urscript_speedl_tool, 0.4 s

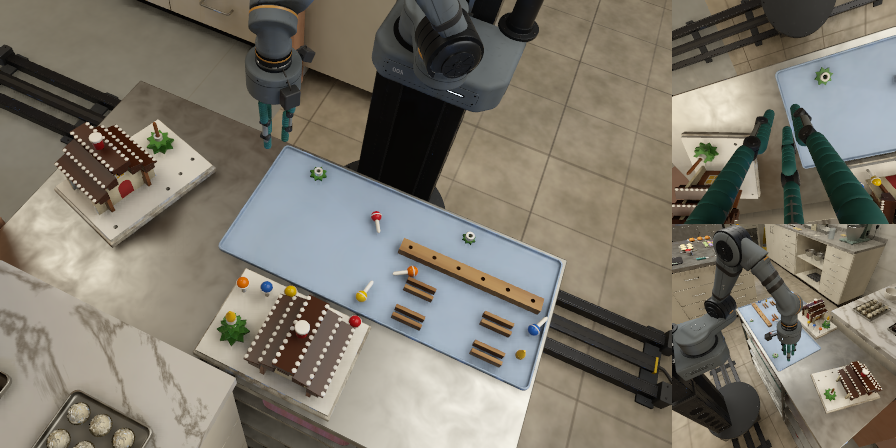R -53 896 755, -1 100 -1, 100 1 3, 31. Base. Camera 1008, 7 85 52, 100 -8 0

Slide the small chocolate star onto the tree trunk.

speedl(in_tool([-0.033, 0.196, 0.037, 0.00, 0.00, 0.00]), a=5)
rq_move(194)
set_base([0.000, 0.000, 0.000])
